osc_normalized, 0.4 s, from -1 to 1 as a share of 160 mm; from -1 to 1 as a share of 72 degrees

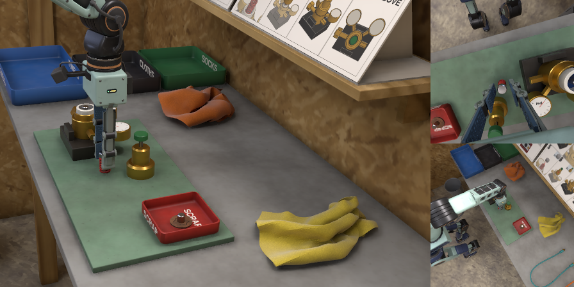R 535 -55 53, -1 0 -100, 1 100 0, 37. Camera 229 -1071 609, 43 79 -44, 89 -45 7

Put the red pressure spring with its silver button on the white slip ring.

[-0.001, 0.000, -0.014, 0.000, 0.000, 0.000, 0.77]
